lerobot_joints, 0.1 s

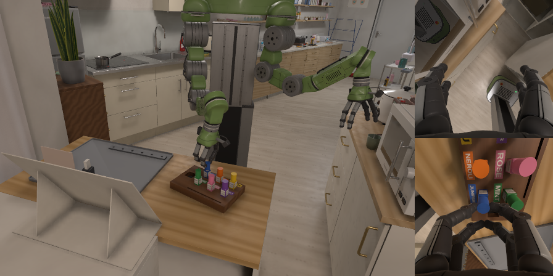R joints -14 12 29 72 97 165 148, 517 -114 100, -7 -14 -99, 85 -53 1, 17, tips 18 -17 147, 18 16 146, -18 6 144, -18 -5 144. L joints 45 -15 81 62 70 -159 141, 390 510 253, 15 15 -98, 46 -89 -6, 126, tips 18 74 147, 18 -74 147, -18 -74 147, -18 74 147. Torso joints 807. Base. Camera 1491 -75 672, -90 -3 -43, -5 100 4
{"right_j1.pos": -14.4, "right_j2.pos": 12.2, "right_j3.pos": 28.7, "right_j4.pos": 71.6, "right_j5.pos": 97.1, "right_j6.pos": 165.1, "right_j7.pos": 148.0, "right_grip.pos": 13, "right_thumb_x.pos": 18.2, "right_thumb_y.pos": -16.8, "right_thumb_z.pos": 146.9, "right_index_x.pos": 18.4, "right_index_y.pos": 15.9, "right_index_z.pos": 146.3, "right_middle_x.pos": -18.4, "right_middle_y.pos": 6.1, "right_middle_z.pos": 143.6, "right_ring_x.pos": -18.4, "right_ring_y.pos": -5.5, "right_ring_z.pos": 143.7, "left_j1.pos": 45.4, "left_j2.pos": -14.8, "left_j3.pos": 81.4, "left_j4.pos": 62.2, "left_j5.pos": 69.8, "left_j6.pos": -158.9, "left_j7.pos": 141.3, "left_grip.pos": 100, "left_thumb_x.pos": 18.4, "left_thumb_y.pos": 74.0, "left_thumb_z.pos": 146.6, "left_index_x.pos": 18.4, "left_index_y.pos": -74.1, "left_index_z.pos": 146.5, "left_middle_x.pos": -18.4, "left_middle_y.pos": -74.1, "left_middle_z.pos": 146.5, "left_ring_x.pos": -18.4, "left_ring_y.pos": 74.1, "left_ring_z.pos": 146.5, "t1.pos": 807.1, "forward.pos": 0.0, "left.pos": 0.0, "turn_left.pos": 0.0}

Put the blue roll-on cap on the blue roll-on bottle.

{"right_j1.pos": -14.3, "right_j2.pos": 11.6, "right_j3.pos": 31.2, "right_j4.pos": 68.7, "right_j5.pos": 97.6, "right_j6.pos": 165.1, "right_j7.pos": 154.2, "right_grip.pos": 1, "right_thumb_x.pos": 18.3, "right_thumb_y.pos": -5.4, "right_thumb_z.pos": 142.6, "right_index_x.pos": 18.4, "right_index_y.pos": -1.2, "right_index_z.pos": 139.4, "right_middle_x.pos": -18.4, "right_middle_y.pos": -2.8, "right_middle_z.pos": 139.6, "right_ring_x.pos": -18.4, "right_ring_y.pos": 2.7, "right_ring_z.pos": 139.7, "left_j1.pos": 45.3, "left_j2.pos": -14.8, "left_j3.pos": 81.4, "left_j4.pos": 62.1, "left_j5.pos": 69.8, "left_j6.pos": -159.0, "left_j7.pos": 141.4, "left_grip.pos": 100, "left_thumb_x.pos": 18.4, "left_thumb_y.pos": 74.0, "left_thumb_z.pos": 146.6, "left_index_x.pos": 18.4, "left_index_y.pos": -74.1, "left_index_z.pos": 146.5, "left_middle_x.pos": -18.4, "left_middle_y.pos": -74.1, "left_middle_z.pos": 146.5, "left_ring_x.pos": -18.4, "left_ring_y.pos": 74.1, "left_ring_z.pos": 146.5, "t1.pos": 806.9, "forward.pos": 0.0, "left.pos": -0.1, "turn_left.pos": 0.0}
